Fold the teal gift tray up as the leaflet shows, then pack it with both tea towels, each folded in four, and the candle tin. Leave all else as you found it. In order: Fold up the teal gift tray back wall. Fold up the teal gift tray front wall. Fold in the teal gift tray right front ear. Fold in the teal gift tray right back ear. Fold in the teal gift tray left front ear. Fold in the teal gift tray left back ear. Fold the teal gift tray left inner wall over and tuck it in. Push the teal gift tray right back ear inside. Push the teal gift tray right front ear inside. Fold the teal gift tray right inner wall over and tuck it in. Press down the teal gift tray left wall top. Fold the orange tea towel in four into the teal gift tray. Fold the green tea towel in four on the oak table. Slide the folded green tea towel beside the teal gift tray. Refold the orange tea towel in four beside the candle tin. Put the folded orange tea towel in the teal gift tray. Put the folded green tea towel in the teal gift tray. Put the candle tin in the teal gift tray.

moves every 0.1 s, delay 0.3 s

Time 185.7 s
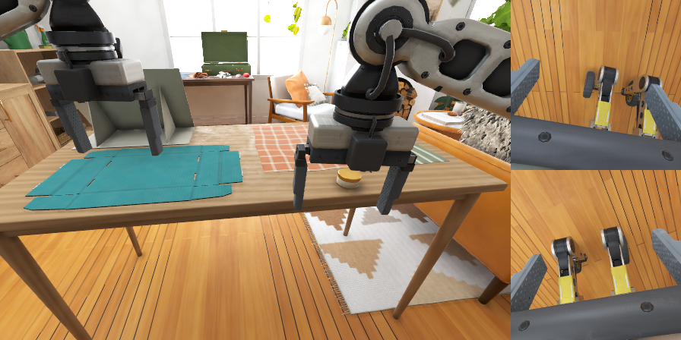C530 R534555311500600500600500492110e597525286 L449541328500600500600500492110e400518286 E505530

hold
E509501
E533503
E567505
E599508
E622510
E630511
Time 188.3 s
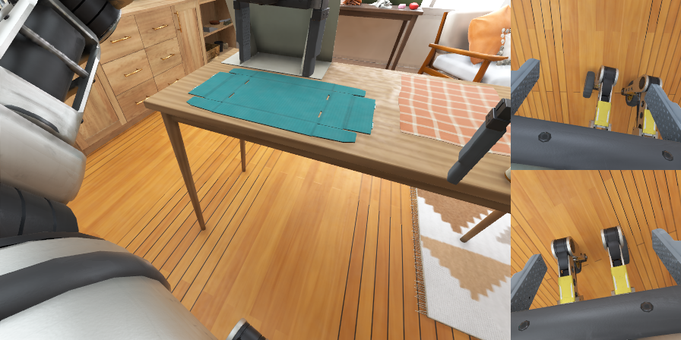C546 R569549290500600500585500447110e614518238 L502534343500600500585500447110e439511328 E532546

hold
hold
hold
hold
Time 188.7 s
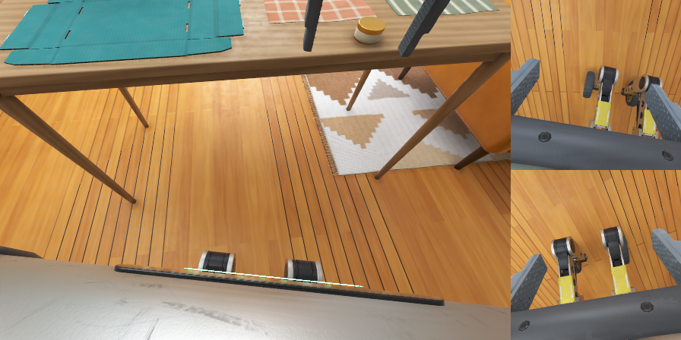C561 R531543317500600500600500494110e595513294 L447529332500600500600500494110e399505289 E503561

hold
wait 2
B500500503
B500500510
B500500521
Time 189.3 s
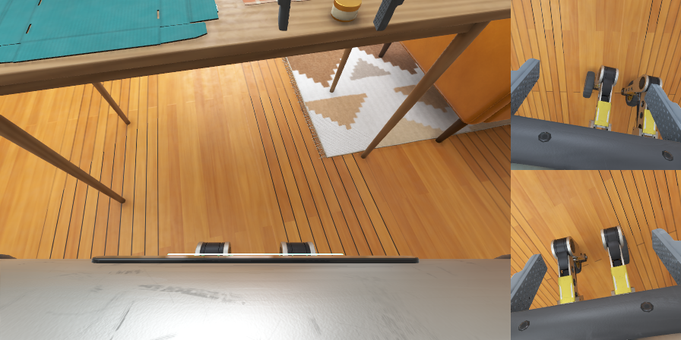C563 R526543319500600500600500500110e591512299 L441528329500600500600500500110e396505283 E500563

B500500533
R499500500 L499500500 B500500544
B500500553
R499500500 L499500499 B500500561
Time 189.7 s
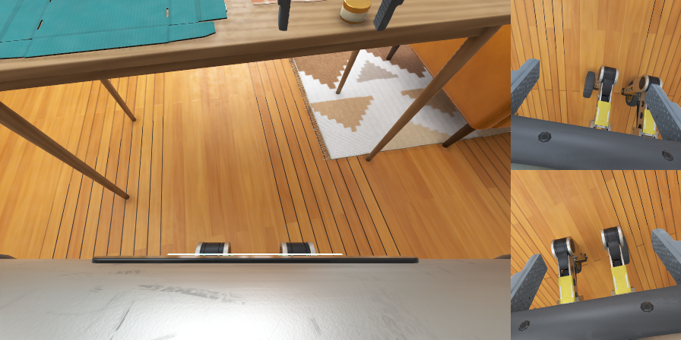C563 R526543319500600500600500500110e592512298 L441528329500600500600500500110e396505285 E500563

B500500567
B500500572
B500500576
L499500500 B500500578
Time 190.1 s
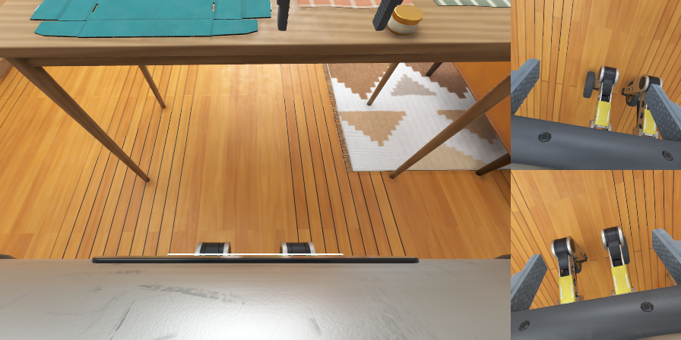C563 R526543319500600500600500500110e593512297 L441528329500600500600500500110e397505286 E500563

B500500578
B500500576
B500500572
B500500567
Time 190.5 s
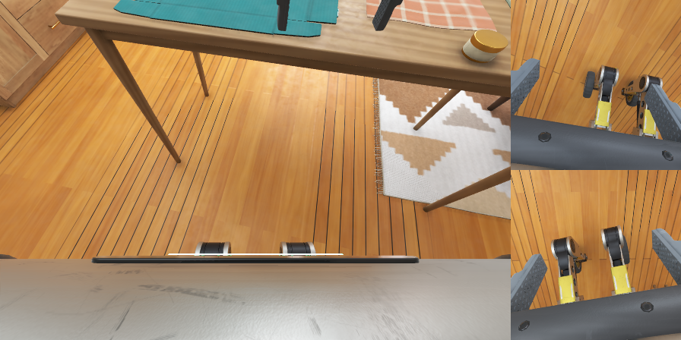C563 R526543319500600500600500500110e593512297 L441528329500600500600500500110e397505286 E500563

L501500500 B500500561
B500500553
B500500543
B500500533
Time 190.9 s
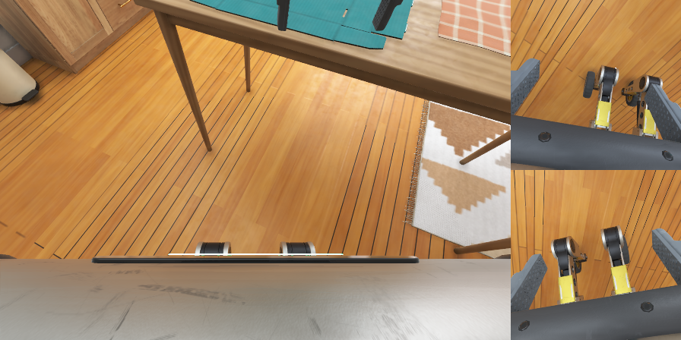C563 R526543319500600500600500500110e593512297 L440528329500600500600500500110e397505286 E500563

L501500500 B500500522
R501500500 B500500511
L501500501 B503500502
R501500500 L501500501 B511500499
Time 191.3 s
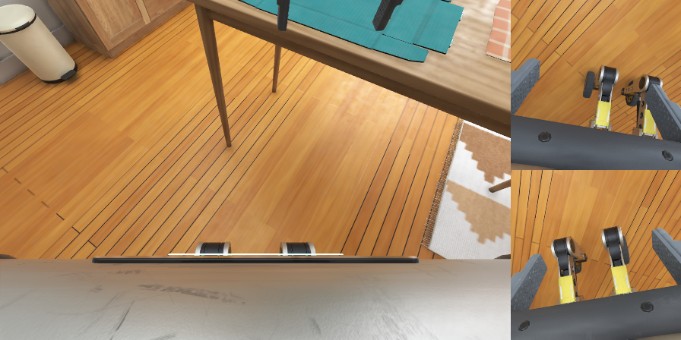C563 R526543319500600500600500500110e592512299 L441528329500600500600500500110e396505284 E500563

B522500500
B533500500
B542500500
B549500500
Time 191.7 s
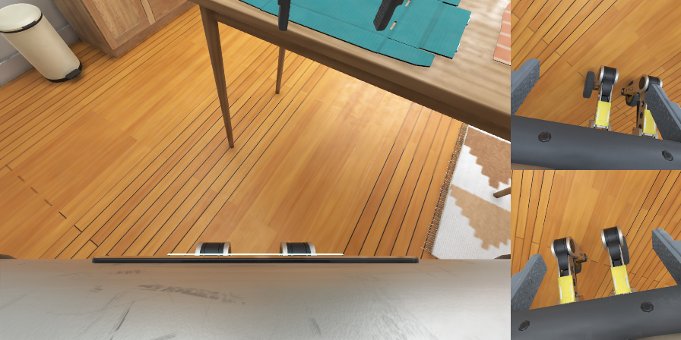C563 R526543319500600500600500500110e591512298 L441528329500600500600500500110e395505283 E500563

B556500501
B561500500
B565500500
B567500500
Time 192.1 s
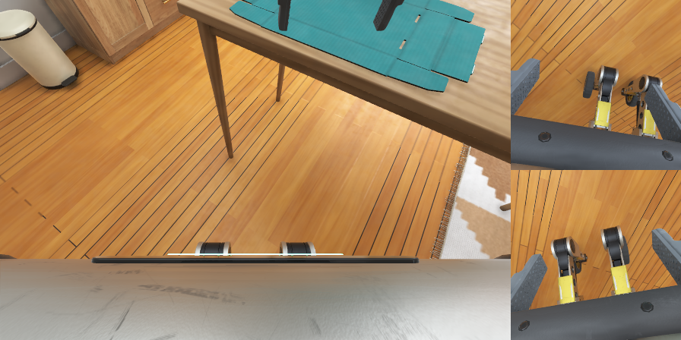C563 R526543319500600500600500500110e591512296 L441528329500600500600500500110e396505281 E500563

B568500500
B567500500
B564500500
B559500500
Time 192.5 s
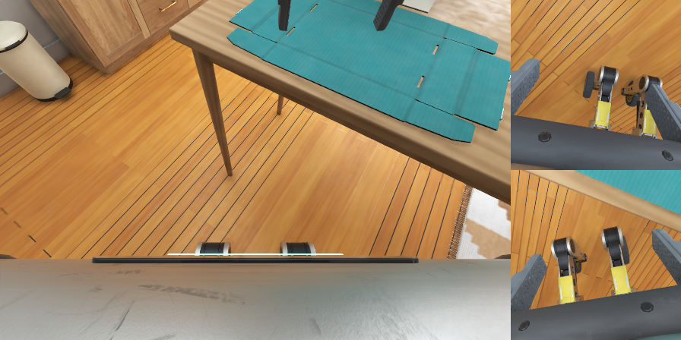C563 R526543319500600500600500500110e591512296 L441528329500600500600500500110e396505280 E500563

B553500500
B546500500
B538500500
B529500500
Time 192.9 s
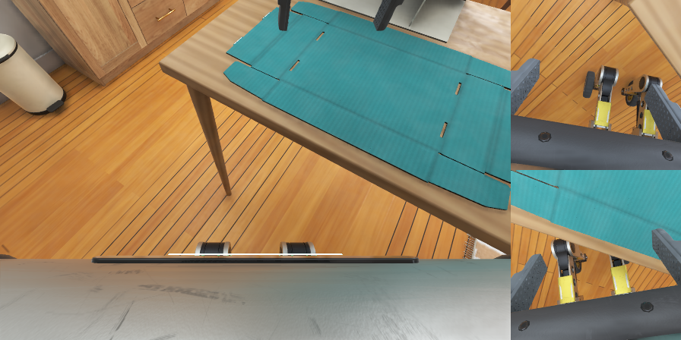C563 R526543319500600500600500500110e591512296 L441528329500600500600500500110e396505280 E500563

B519500500
hold
B501500495
B499500483
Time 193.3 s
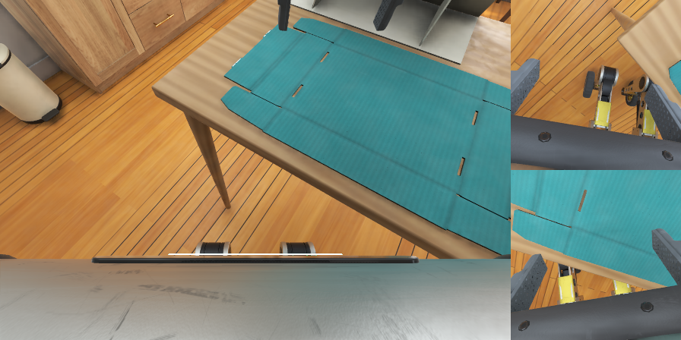C563 R526543319500600500600500500110e591512298 L441528329500600500600500500110e396505282 E500563

B500500469
L501500501 B501500456
R501500500 B501500446
L501500500 B501500437
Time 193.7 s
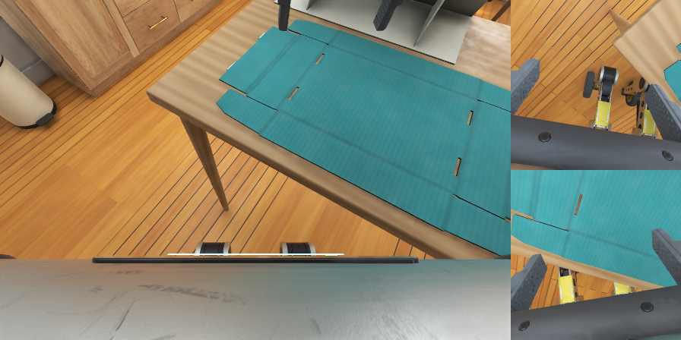C563 R526543319500600500600500500110e590512300 L441528329500600500600500500110e395505282 E500563

R501500499 L501500500 B500500430
B500500426
B500500426
B500500428
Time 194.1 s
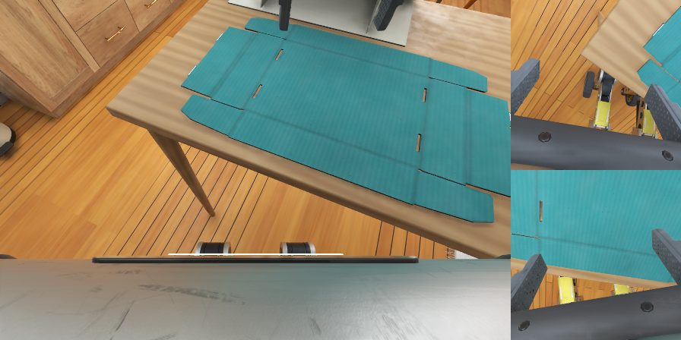C563 R527543319500600500600500500110e589512302 L441528330500600500600500500110e394505281 E500563

L500500500 B500500433
B500500440
B500500450
B500500462
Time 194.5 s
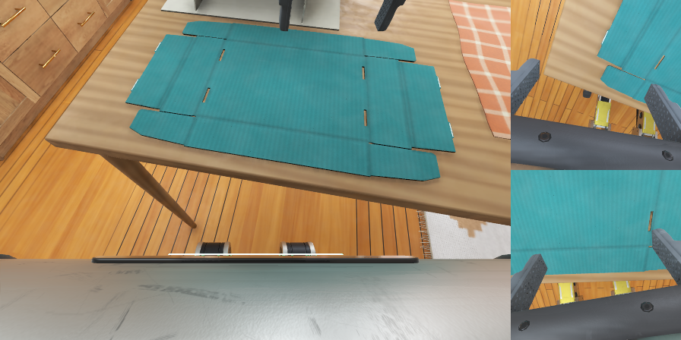C563 R527543319500600500600500500110e590512301 L441528330500600500600500500110e394505281 E500563

L499500499 B500500475
R499500501 B500500488
hold
R499500500 L499500500
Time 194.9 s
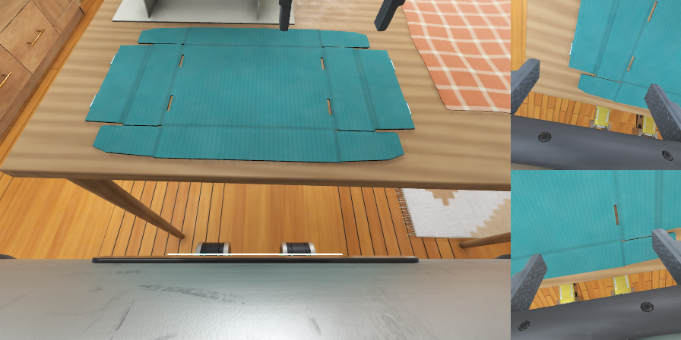C563 R527543319500600500600500500110e591512300 L441528330500600500600500500110e395505283 E500563

hold
hold
hold
R500498500 L500498500
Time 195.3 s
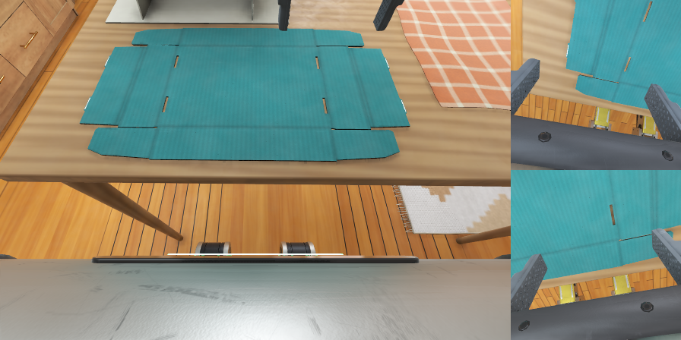C563 R526543319500600500600500500110e591512299 L441528329500600500600500500110e396505284 E500563

R500494500e500494500 L500494500e500494500
R500488500e500488500 L500488500e500488500
R500484500e500483500 L500483500e500483500
R500480500e500480500 L500480500e500480500
R500475500e499477500 L500476500e501477500
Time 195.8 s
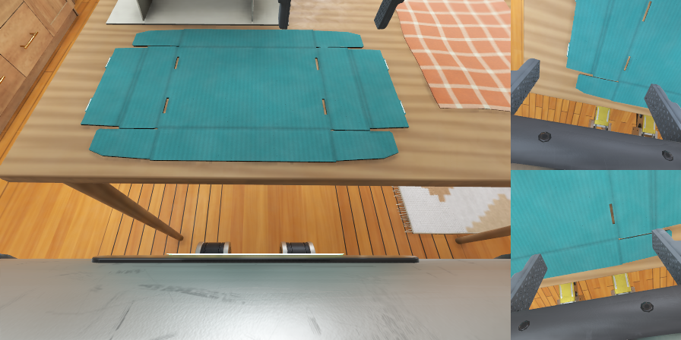C563 R526542319500600500600500500110e591513299 L441527329500600500600500500110e396505284 E500563

R500475500e499478500 L500476500e501478501
R500478500e500479500 L500477500e501479501
R500480500e500479500 L500479500e500479500
R500479500e500479500 L500480500e500479500
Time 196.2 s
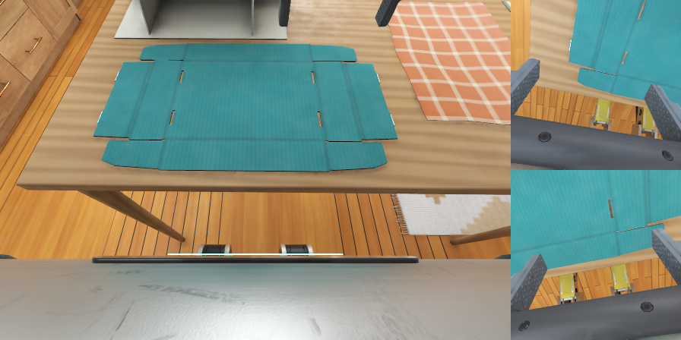C563 R526541319500600500600500500110e591512299 L441526329500600500600500500110e396505284 E500563

R500479500e500479500 L500479500e500479500
R500479500e500479500 L500479500e500479500
R500480500e500480500 L500480500e500479500
R500479500e500480500 L500480500e500480500
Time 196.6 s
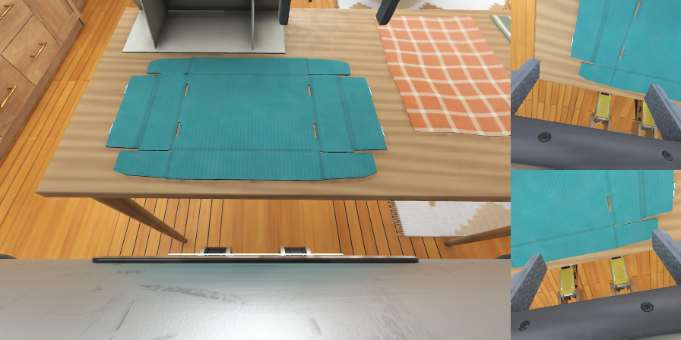C563 R526541319500600500600500500110e591512299 L441526330500600500600500500110e396505284 E500563

R500480500e500480500 L500480500e500480500
R500480500e500480500 L500479500e500480500
R500481500e501480500 L500481500e500480500
R500481500e501480500 L500481500e500480500
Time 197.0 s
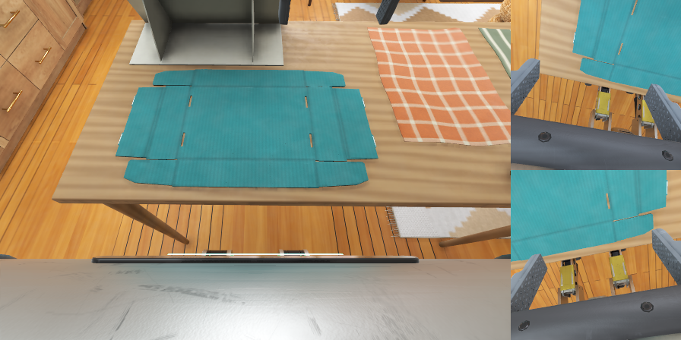C563 R526541319500600500600500500110e591512299 L441526330500600500600500500110e396505284 E500563

R500480500e501480500 L500481500e500480500
R500479500e500480500 L500479500e500479500
R500479500e500479500 L500479500e500479500
R500480500e500480500 L500480500e500480500
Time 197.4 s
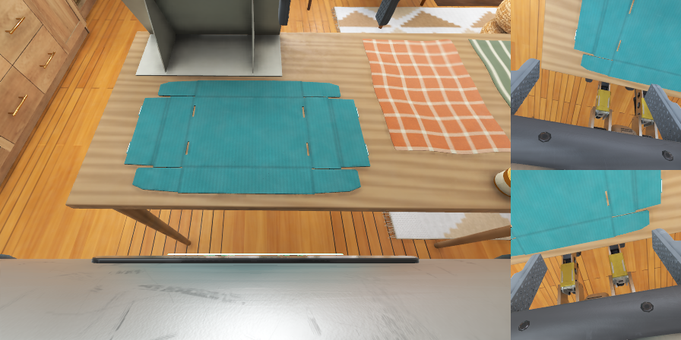C563 R526541319500600500600500500110e591512299 L441526330500600500600500500110e396505284 E500563

R500481500e500481500 L500481500e500481500
R500482500e501481500 L500481500e500481500
R500483500e501481500 L500482500e499481500
R501486500e502483500 L500486500e498483499
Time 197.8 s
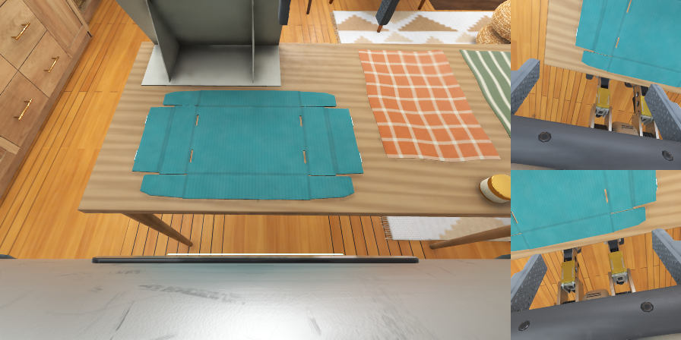C563 R526541319500600500600500500110e591512299 L441526330500600500600500500110e396505284 E500563

R500491500e501489500 L500492500e498489499
L500497500
hold
hold
